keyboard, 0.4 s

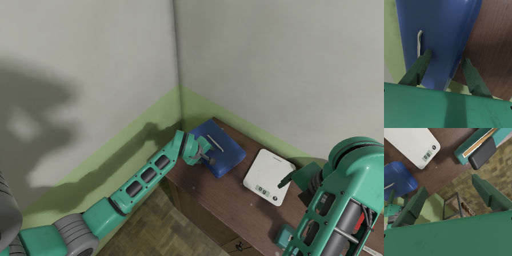R 287 532 130, 0 100 0, 46 0 -89, 104. L 61 740 382, 38 88 29, -70 48 -53, 70. Base. Camera 812, 0 81 58, 100 0 0

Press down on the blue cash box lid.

L> f4
